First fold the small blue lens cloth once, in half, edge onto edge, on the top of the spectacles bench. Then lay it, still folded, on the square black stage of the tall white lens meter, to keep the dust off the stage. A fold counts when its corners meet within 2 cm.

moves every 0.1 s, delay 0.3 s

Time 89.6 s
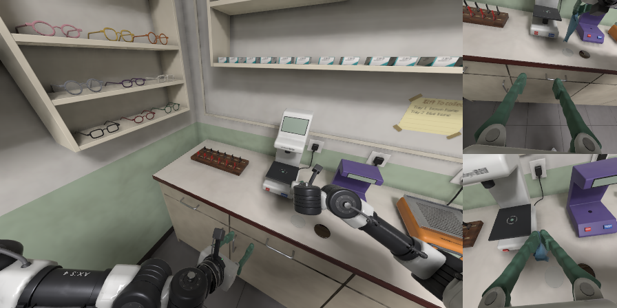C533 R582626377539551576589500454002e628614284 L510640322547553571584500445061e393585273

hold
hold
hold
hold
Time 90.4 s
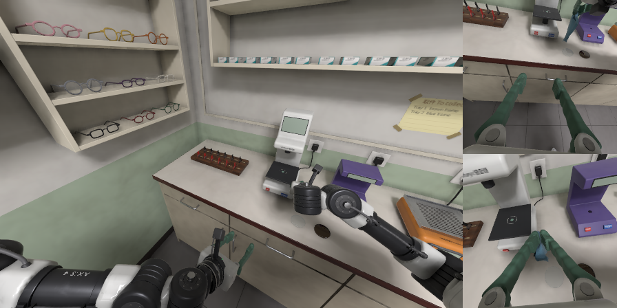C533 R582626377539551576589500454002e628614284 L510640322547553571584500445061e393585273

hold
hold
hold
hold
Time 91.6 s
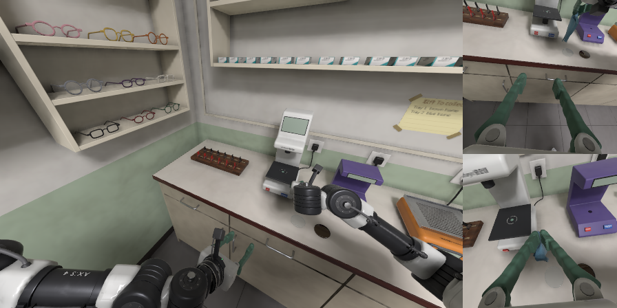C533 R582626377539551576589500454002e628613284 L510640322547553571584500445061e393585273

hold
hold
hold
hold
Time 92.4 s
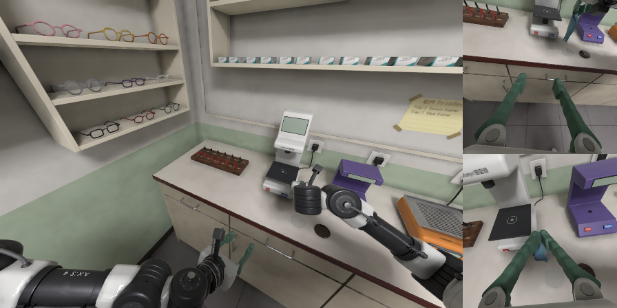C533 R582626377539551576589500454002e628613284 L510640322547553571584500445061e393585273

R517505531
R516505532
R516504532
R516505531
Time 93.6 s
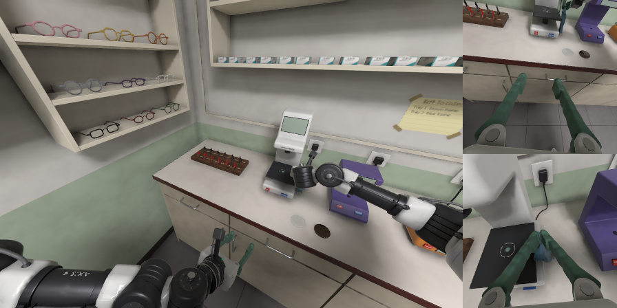C533 R593632409540551576589500454002e632591301 L510640322547553571584500445061e393585273

R474503510
R474502511
R474502511
R475503511
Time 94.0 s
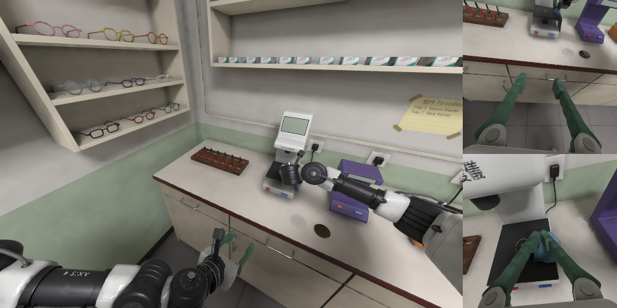C533 R582633413539551576589500454002e624592308 L510640322547553571584500445061e393585273

R474503511
R474503510
R475502510
R478502509
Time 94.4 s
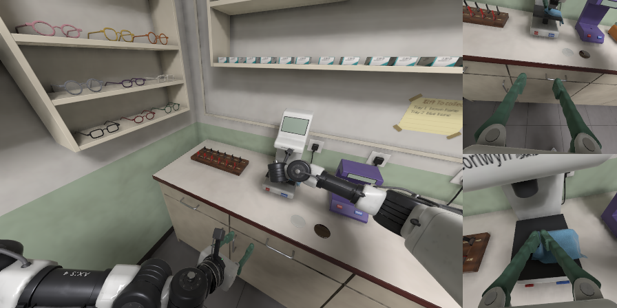C533 R571634418539551576589500454002e614592314 L510640322547553571584500445061e393585273

R486501506
hold
hold
hold
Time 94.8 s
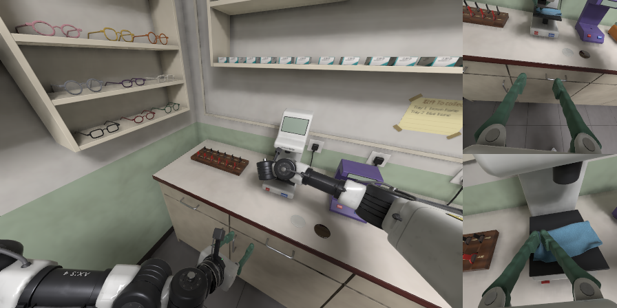C533 R561635422539551576589500454002e603591319 L510640322547553571584500445061e393585273

hold
hold
R500499500500500500518
R500497499500500500525
R498493495
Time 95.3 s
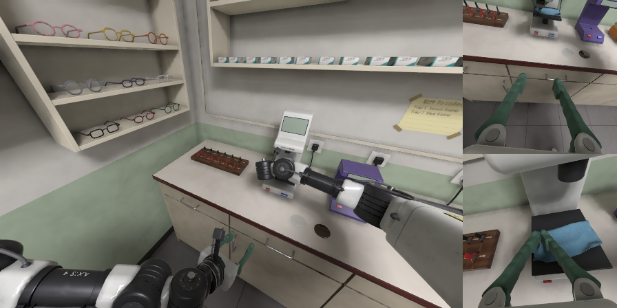C533 R561635422539551576589500454002e603591319 L510640322547553571584500445061e393585273

R495490489499500500525
R492488484
R489488480500500500504
R486489473
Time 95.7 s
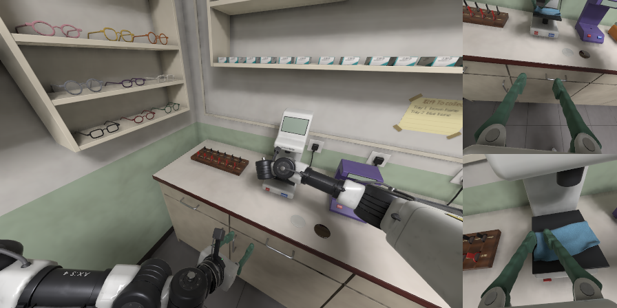C533 R560633421539551576589500454024e604591318 L510640322547553571584500445061e393585273

R483491467500500499504
R481493464
R481493463500501499507
R479493462e491517491
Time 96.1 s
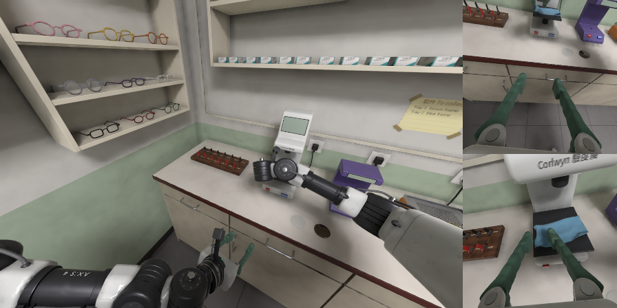C533 R555628411538552576589501455037e603597315 L510640322547553571584500445061e393585273

R479492461500501500505
R481493464
R485494471
R491497483
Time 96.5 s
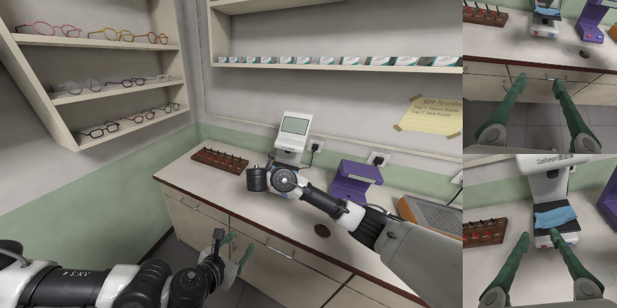C533 R547625395539552576589500455048e600605311 L510640322547553571584500445061e393585273

hold
hold
hold
R495510507504500498500
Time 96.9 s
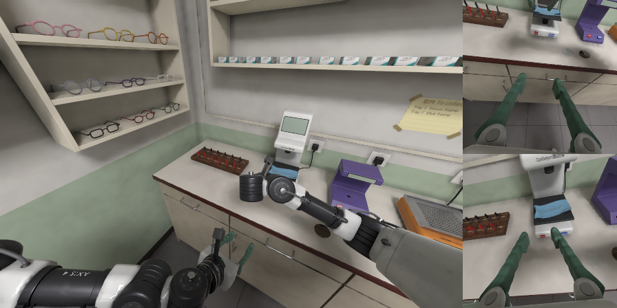C533 R541623384539552576589500455050e597610308 L510640322547553571584500445061e393585273

R491521514509499496500
R490529520512499494500e493471523
R489532522512499494500e480472523
R488533521512498494500e468475522
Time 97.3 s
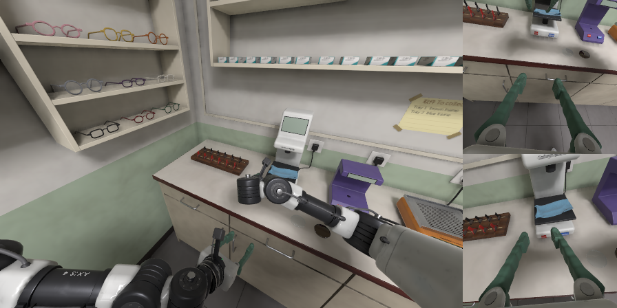C533 R540626386540548578589500454050e596608310 L510640322547553571584500445061e393585274

R489532520512498494500e461479518 L499500500
R490528518510498495500e461484514
R491522515508499496500e465489508
R495513509505500498500
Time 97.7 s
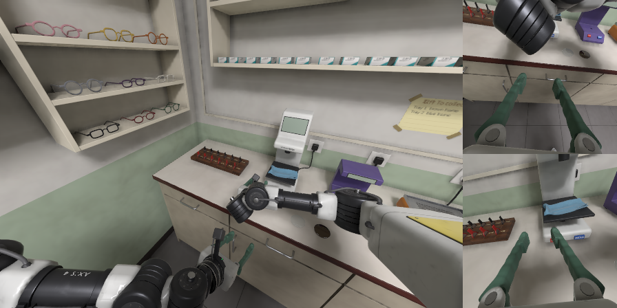C533 R536639395542527587590500456050e588596320 L510641322547553571584500445061e393585273

hold
hold
L501500500
hold
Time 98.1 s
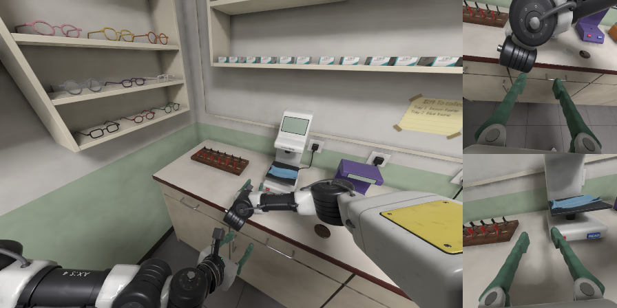C533 R533647401543514589590500457050e573591324 L510640322547553571584500445061e393585273

L500500500
hold
hold
hold
R495493494497500501506
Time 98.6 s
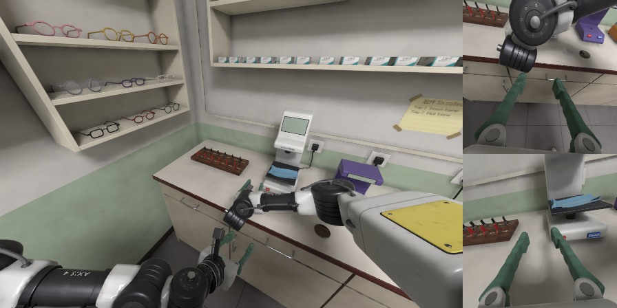C533 R533647401542515589590500457050e574591324 L510640322547553571584500445061e393585273

R489485487494500503515
R485478481491499504500
R485475479491500504511
R486477482492500504500
R489483486494500503500
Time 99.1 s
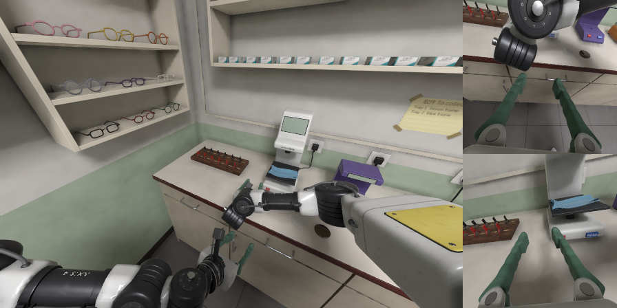C533 R530643397542522588590500457065e579594322 L510640322547553571584500445061e393585273

R494491492
hold
hold
hold
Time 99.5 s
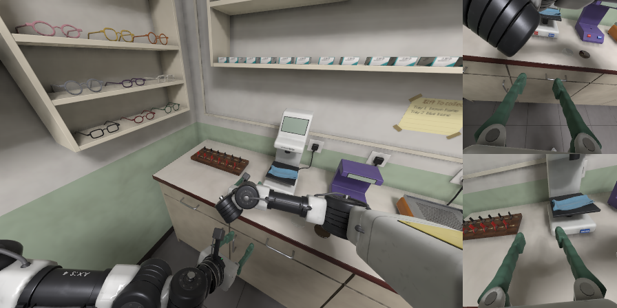C533 R524634390540535585591500458070e580601317 L510640322547553571584500445061e393585273

hold
hold
hold
hold
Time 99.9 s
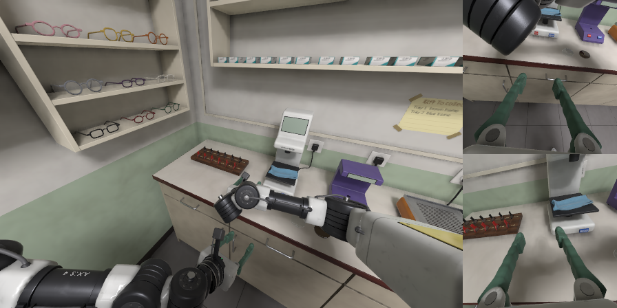C533 R524634390540534585591500458070e580601318 L510640322547553571584500445061e393585273

hold
hold
hold
hold
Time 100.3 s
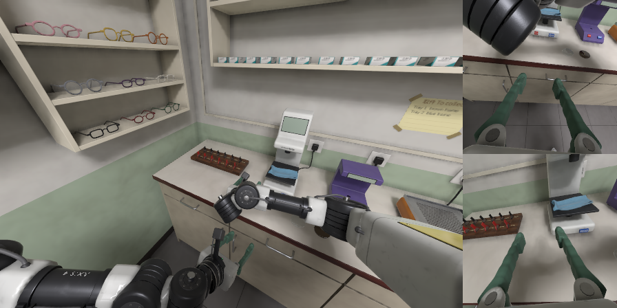C533 R524634390540534585591500458070e580601318 L510640322547553571584500445061e393585273

hold
hold
hold
hold
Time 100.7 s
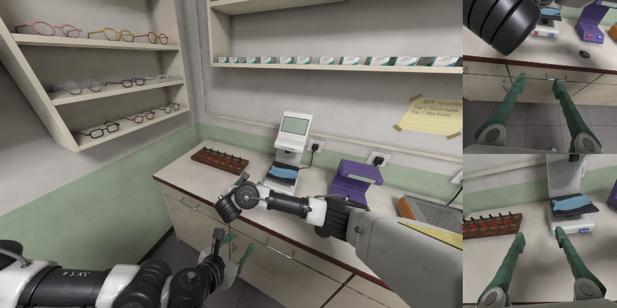C533 R524634390540534585591500458070e580601318 L510640322547553571584500445061e393585273

done
